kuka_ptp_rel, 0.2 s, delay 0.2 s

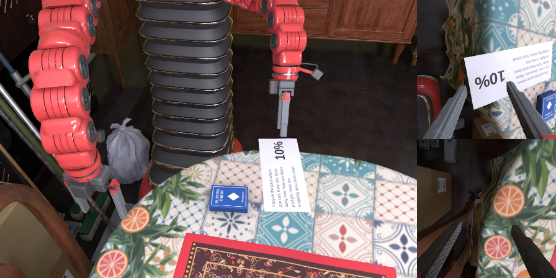R joints -18 26 0 1 0 -26 18, 672 10 77, 0 0 -100, 0 100 0, 80. L joints 74 -5 31 36 70 -26 -108, 318 380 52, 44 5 -90, 89 11 44, 64. Torso joints 746. Camera 1046 355 717, -69 -18 -70, -20 98 -5

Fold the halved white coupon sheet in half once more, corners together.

R: PTP_REL {A1 0.07, A2 -0.23, A3 -0.03, A4 0.33, A5 0.00, A6 -0.20, A7 -0.02}
L: PTP_REL {A1 -7.63, A2 -0.53, A3 -2.93, A4 -2.12, A5 -1.39, A6 1.88, A7 -4.67}
L: GRIP(53.1)
SET_torso({t1 1.0})
